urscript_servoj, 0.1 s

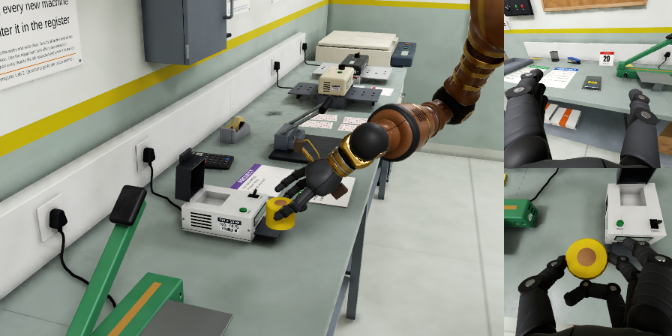R joints -28 35 126 -10 -69 155, 419 -445 139, 57 -44 -69, -61 -79 0, 57, tips 0 -40 146, 23 59 147, 0 35 148, -23 -22 97. L joints 4 20 85 103 -33 0, 665 257 204, 85 -52 -7, -52 -85 -9, 126, tips 0 76 145, 23 -74 147, 0 -74 147, -23 -74 147. Torso joints 935. Camera 944 443 657, -41 -82 -39, -90 45 1
servoj([-0.4939, 0.6112, 2.1999, -0.1781, -1.2057, 2.6994]) # right
rq_move(140) # right
set_thumb([0.000, -0.040, 0.146]) # right
set_index([0.023, 0.059, 0.147]) # right
set_middle([0.000, 0.035, 0.148]) # right
set_ring([-0.023, -0.022, 0.097]) # right
servoj([0.0701, 0.3458, 1.4867, 1.7983, -0.5777, 0.0070]) # left
rq_move(0) # left
set_thumb([0.000, 0.076, 0.145]) # left
set_index([0.023, -0.074, 0.147]) # left
set_middle([0.000, -0.074, 0.147]) # left
set_ring([-0.023, -0.074, 0.147]) # left
set_torso([0.935])

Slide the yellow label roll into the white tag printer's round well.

servoj([-0.4243, 0.7376, 2.0920, -0.0756, -1.1790, 2.7585]) # right
rq_move(169) # right
set_thumb([0.000, -0.024, 0.143]) # right
set_middle([0.000, 0.015, 0.144]) # right
